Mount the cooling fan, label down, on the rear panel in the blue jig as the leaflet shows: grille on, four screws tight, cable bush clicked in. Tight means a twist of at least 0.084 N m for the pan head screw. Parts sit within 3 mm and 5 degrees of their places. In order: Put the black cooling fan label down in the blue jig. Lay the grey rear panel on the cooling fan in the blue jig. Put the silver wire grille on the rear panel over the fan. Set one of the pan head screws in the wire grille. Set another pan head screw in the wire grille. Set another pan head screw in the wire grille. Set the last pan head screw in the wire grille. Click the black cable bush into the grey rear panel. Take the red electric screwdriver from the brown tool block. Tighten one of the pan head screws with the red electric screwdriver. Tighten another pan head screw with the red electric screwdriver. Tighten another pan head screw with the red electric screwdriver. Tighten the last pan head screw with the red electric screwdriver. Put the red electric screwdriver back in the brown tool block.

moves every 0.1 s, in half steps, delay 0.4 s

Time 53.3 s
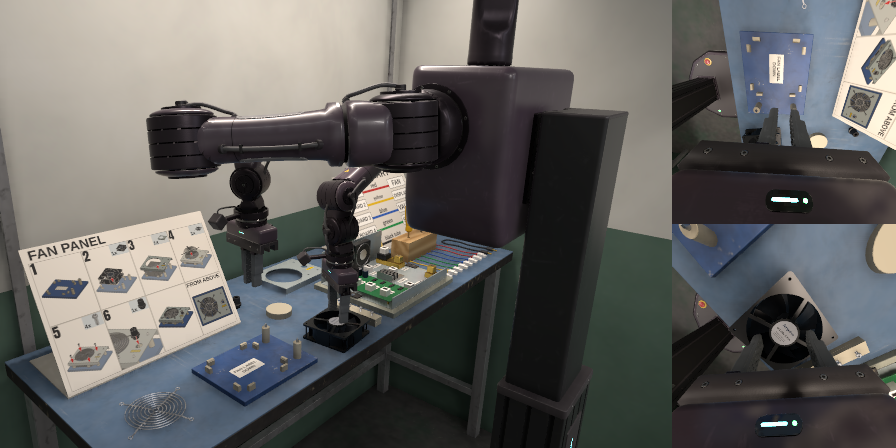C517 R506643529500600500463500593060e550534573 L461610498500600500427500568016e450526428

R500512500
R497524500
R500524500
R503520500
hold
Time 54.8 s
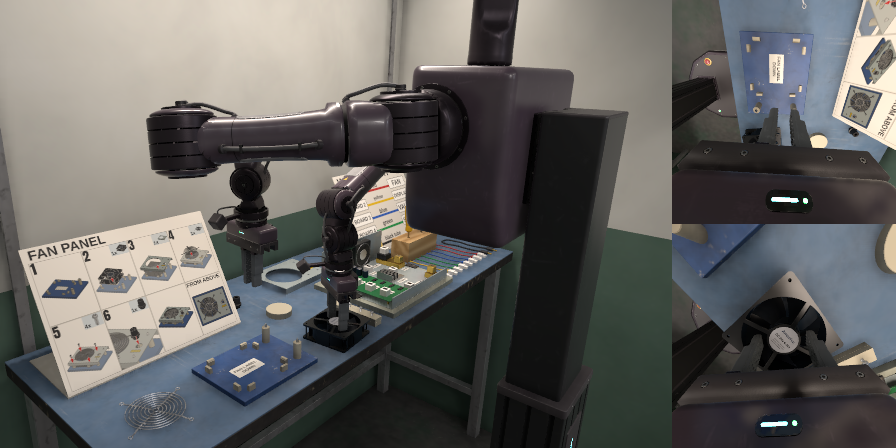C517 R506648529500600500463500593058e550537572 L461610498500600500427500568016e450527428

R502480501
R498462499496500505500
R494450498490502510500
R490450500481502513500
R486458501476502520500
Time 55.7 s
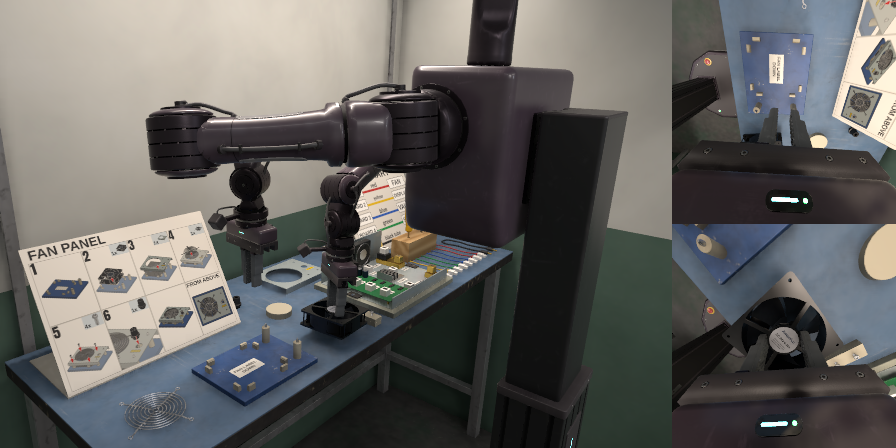C517 R504639529494600492464505593044e556532577 L461610498500600500427500568016e450526428

R482464500471504523500 L511492514529498477500e504492444
R482462500472502521500 L514488521538498469500e509506432
R482462500472502521500e544504510 L517486524542498464500e516524426
R482464500471502523500 L515484525545500464500
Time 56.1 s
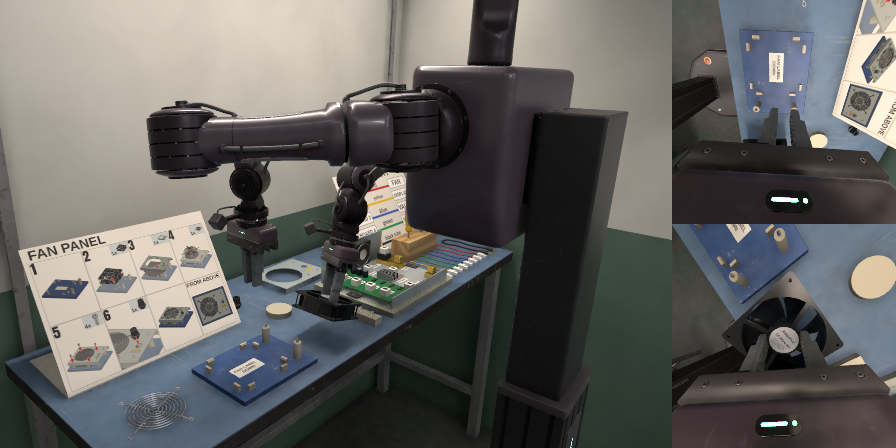C517 R500632529477593472464518591044e571531585 L461610499501600502427500568016e450527426

R483464502471502523500 L514484527546500463500
R485462503471502523500 L514480527544498461500
R485462503470502522500 L514480524544498461500
R483462505470502522500 L514478524544498461500
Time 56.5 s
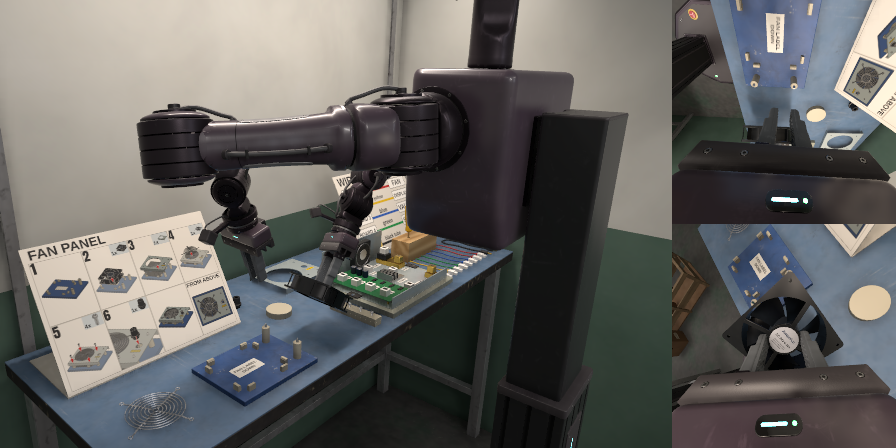C517 R496624529462580454461531587044e584533589 L464608503522594527426499567016e452528412

R483462505471502523500 L512478523544498461500
R483460505472502521500 L511478522544498461500
R486460504472502521500 L511478522544498461500
R486460504470500522500 L512478520544500461500
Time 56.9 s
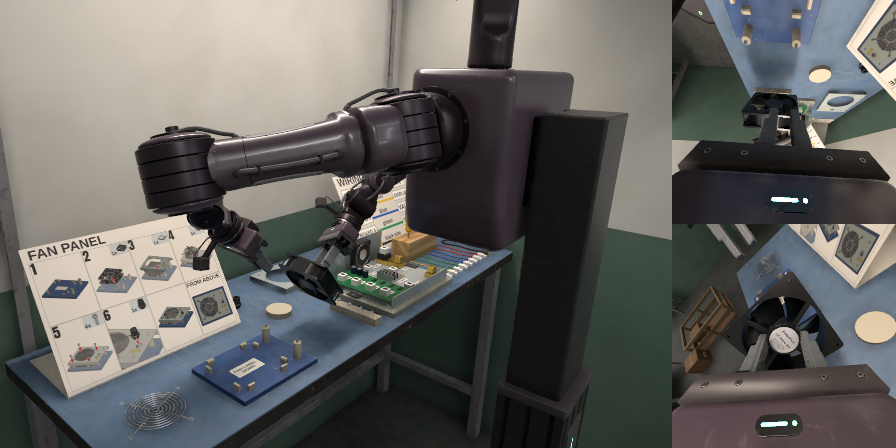C517 R492616530449560439456543579044e592537589 L466604509546570554425498566016e457533401

R486460504470500522500 L510478516541500466500
R485460506471502523500 L507482513533500472500
R488460506472502521500 L507488508522500479500
R491464505475500518500
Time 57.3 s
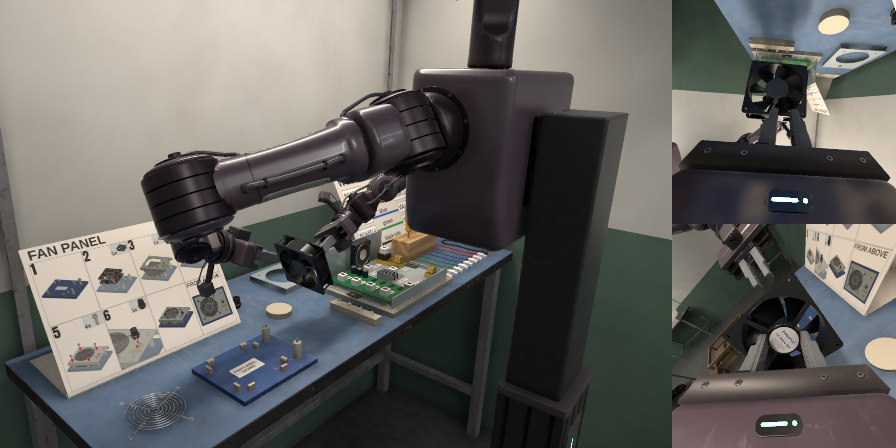C517 R488608531440537429450551570044e597541588 L468600514561533572424499565016e459540399

R495474503481500513500
R499488502491500508500
L503498500
R501496498
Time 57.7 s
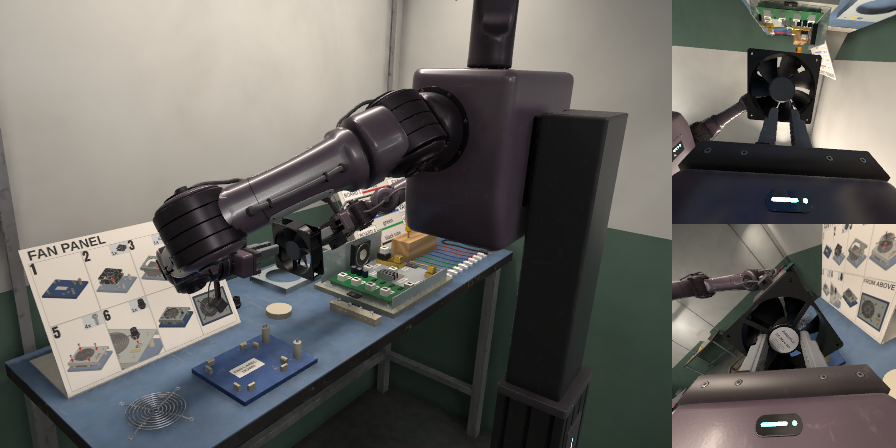C517 R484600533436511424441556558044e598548586 L470596517565501576424500565016e461550401

hold
hold
hold
R504498498
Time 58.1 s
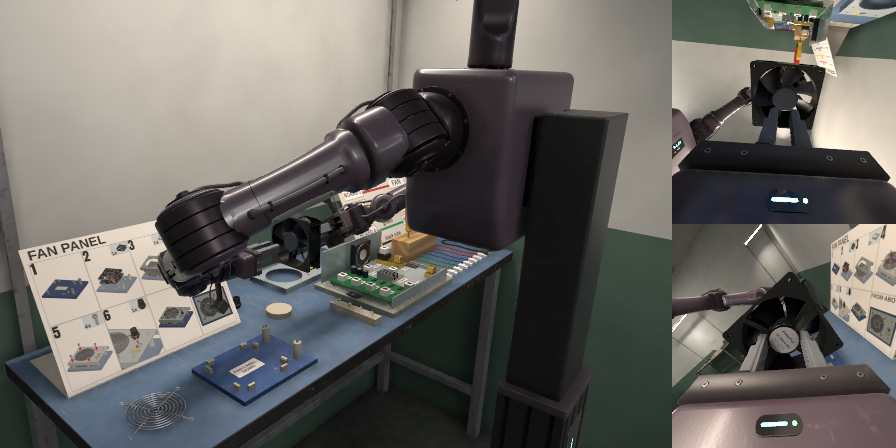C517 R483596533436500423437557553044e597552585 L470596517565500576424500565016e462551401

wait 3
L493502528
L485508557502500501500
L483510569
L485508565500500500500
L497504554
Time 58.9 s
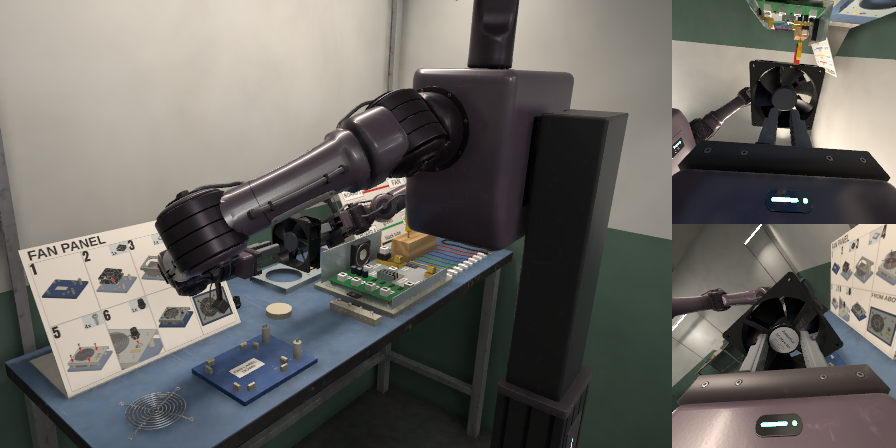C517 R483596533436500423437557553044e597552585 L469596518565500576424500565016e462551401

L510502542500500500500
L517500529
R503496497 L520498524
L513498513
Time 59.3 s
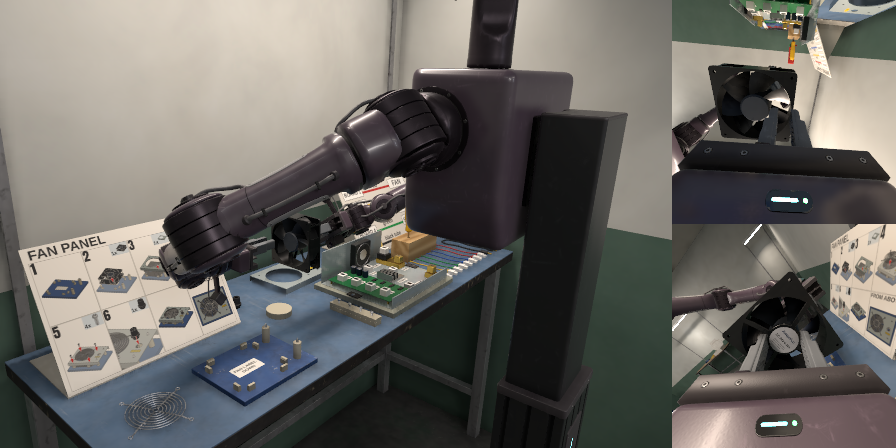C517 R483597533436500423437557553044e597552585 L466598532565500576424500565016e459555415

hold
hold
hold
hold
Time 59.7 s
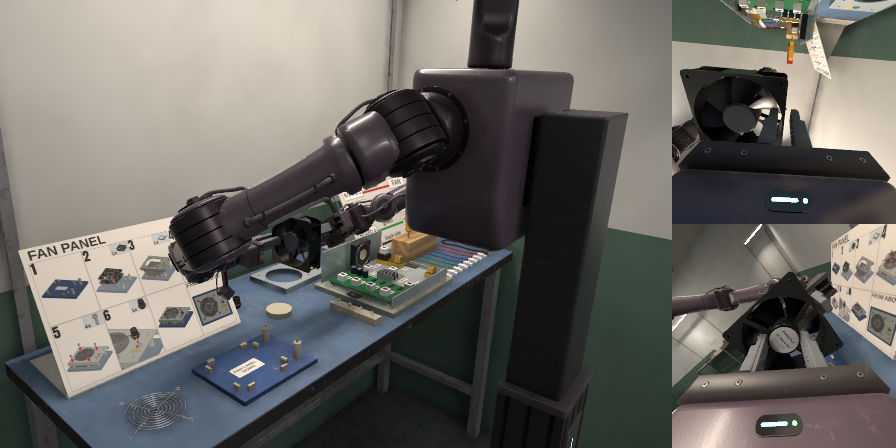C517 R483596533436500424437557553044e597552585 L469598539565499576424500565016e459557421

hold
L503498497
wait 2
L503498497500500500484
hold
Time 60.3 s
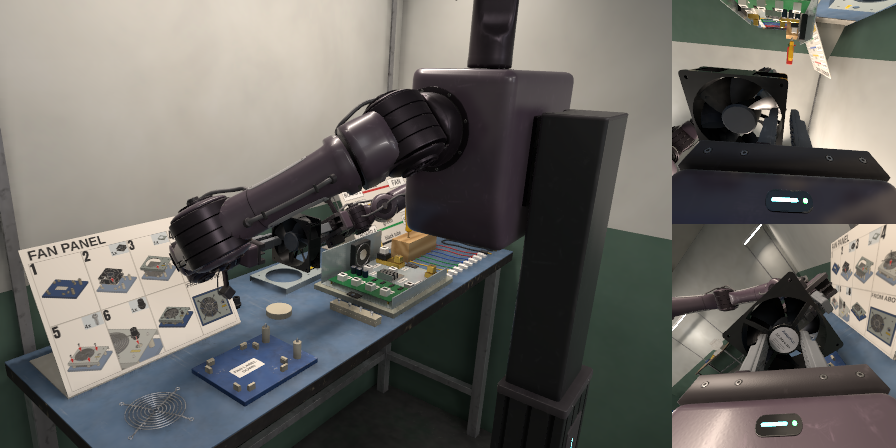C517 R483596533436500424437557553044e597552585 L469598539565500576424500565016e460557421

hold
L503498500
hold
hold
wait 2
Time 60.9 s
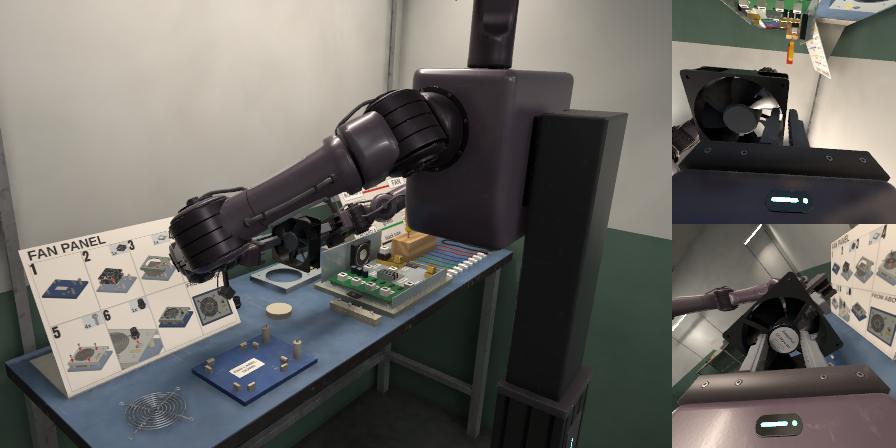C517 R483596533436500423437557553044e597552585 L469598539565500576424500565005e460557421

R501498498500500500516
hold
hold
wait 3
R509500505 L496498492500500500500
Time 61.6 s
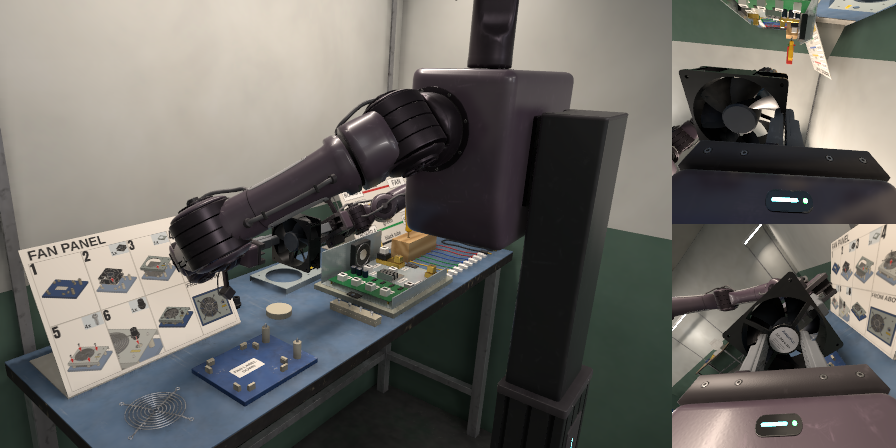C517 R483596533436500423437557553045e597552585 L469598539565499576424500565002e460558421

R519498518 L488502480497500503500
R522500523504500495500 L483508471491500508500
R519504521516500487500 L482514465481500513500e482458488
R513508513528500479500 L481520464475500518500e480452489
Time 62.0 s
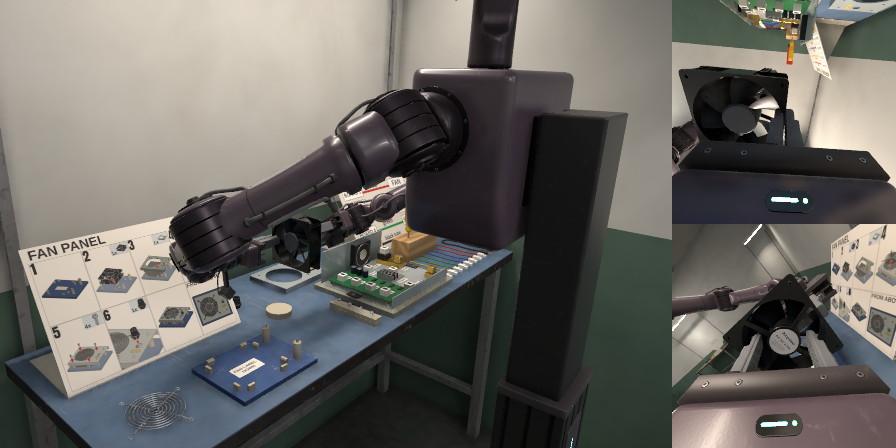C517 R483596533436500424437557553060e597552585 L469599539565500576424499565002e460557421

R507510511537500471500 L482526465471500523500e484454492
R505512509542500464500 L488528467471500523500
R508512509544500461500 L488526467471500523500
R510512510544500461500 L488526467468502523500
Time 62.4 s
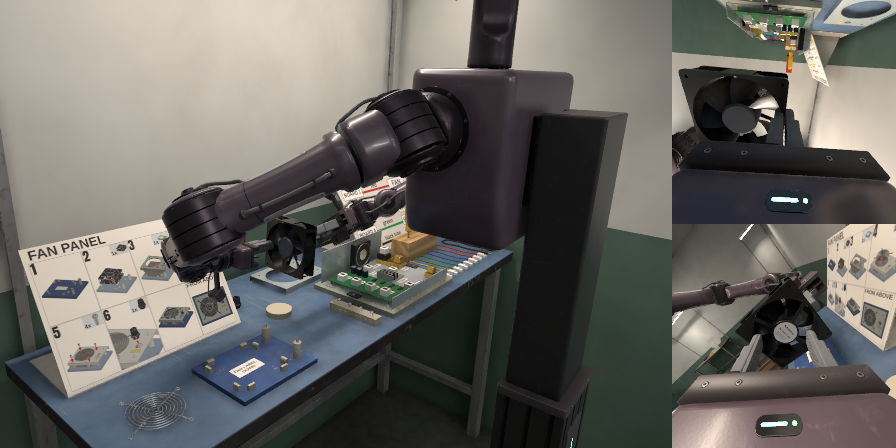C517 R487597537436507424440557556060e601548586 L465601533565510576424499565002e457552417

R510512513546498463500e452440505 L488526467468500523500
R510510513546498463500e439438499 L487526466471500523500
R510508513545500464500 L487524466471500523500
R511508514543500463500 L485524465471500523500
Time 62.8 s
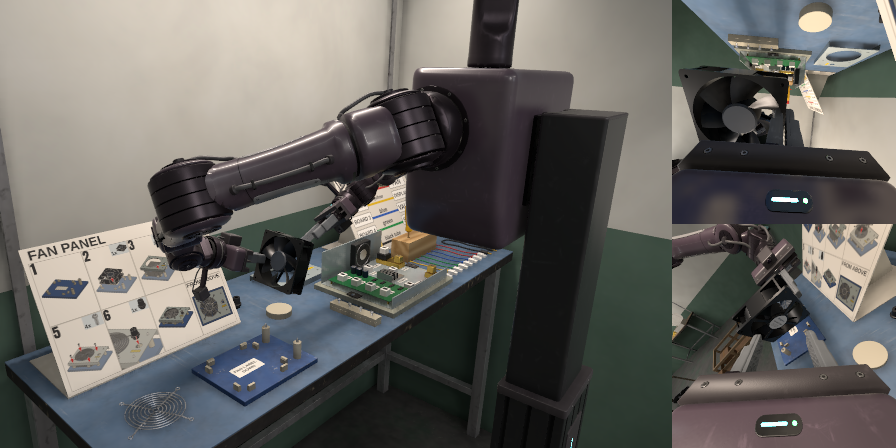C517 R488600540442544432454552572060e599534590 L462607526560537571424499565002e455542414

R513506516544500461500 L485524465471500523500
R513504516546500463500 L487524466470500522500
R513502516546500463500 L485522465468500523500e491474526
R511502514541500466500 L485522465470500524500
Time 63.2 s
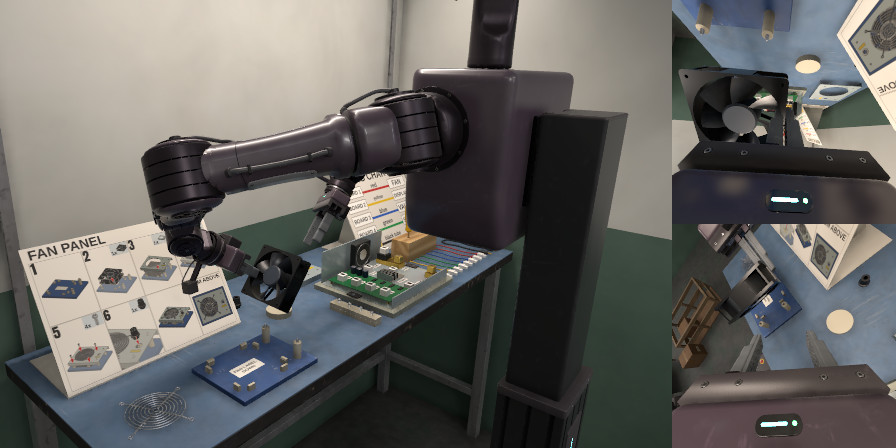C517 R490602543460578453466536587060e588522590 L458614519551562559424500565002e453536414

R510500510531500471500 L485520465471500523500
R509500505521500481500 L487520466471500523500
L487520466470500524500
R504500501503500497500 L487520466470500524500
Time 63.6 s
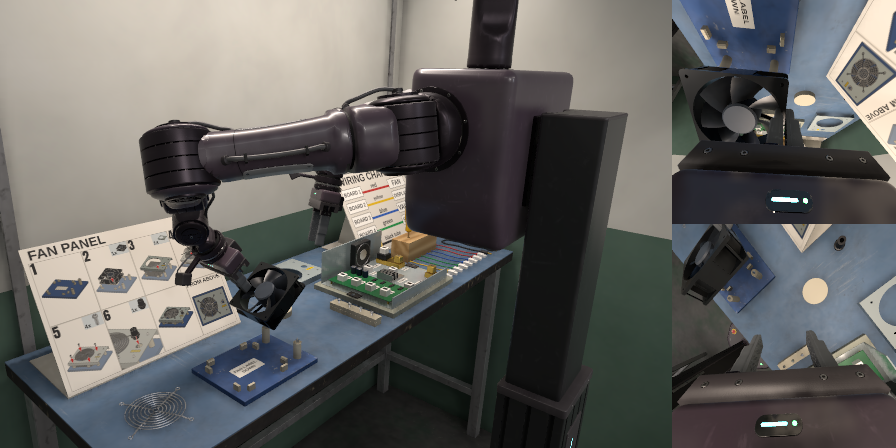C517 R492604547485597483474513596060e569511584 L454620511538582543424501565002e452530416

L487518466471500523500
R504498498 L487528466472500521500
L487550466474498520500
L493560477480498515500e501518555
